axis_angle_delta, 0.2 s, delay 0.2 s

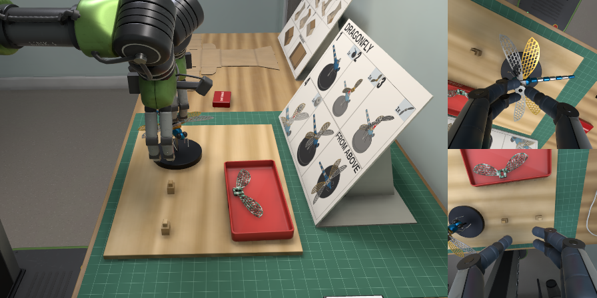R 490 -227 159, 0 0 -100, -1 -100 0, 32, tips 0 -25 145, 12 24 147, -12 24 147. L 494 -36 118, 0 0 -100, -30 95 0, 5, tips 0 12 143, 12 -12 145, -12 -9 144. Base. Camera 569 -835 544, 3 84 -54, 100 -4 0

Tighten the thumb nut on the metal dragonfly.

right position: 0.0 0.0 0.0; gripper: 3.3; thumb: 0.0 0.0 0.0; index: 0.0 0.0 0.0; middle: 0.0 0.1 0.0
left position: 0.1 0.1 0.1; rotation: 0.01 0.00 -1.00 19.2; gripper: 0.0; thumb: 0.0 -2.1 -1.1; index: 0.0 2.1 -1.1; middle: 0.0 1.4 -0.7
base: 0.0 0.0 0.0
